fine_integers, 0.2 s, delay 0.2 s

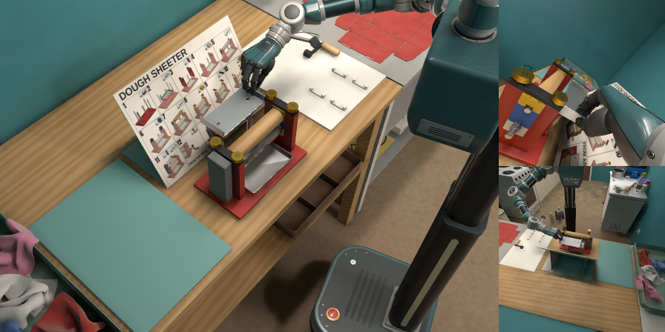R 527 -83 169, 10 45 -89, 26 85 46, 0, tips 14 41 123, 23 54 125, 5 55 125, -10 43 56, -22 42 51. Base. Camera 90 884 1220, 25 -55 -80, -91 -42 0
52677,-8286,16861,4345,29876,7306,0,1399,4122,12340,2252,5396,12548,537,5452,12521,-1030,4288,5607,-2200,4154,5055,0,0,0

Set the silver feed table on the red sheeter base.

50831,-5888,15198,4351,29834,7384,0,1745,7240,10735,1938,3389,11597,484,3358,11124,-1042,4308,5604,-2147,4153,5094,5,-3,-1
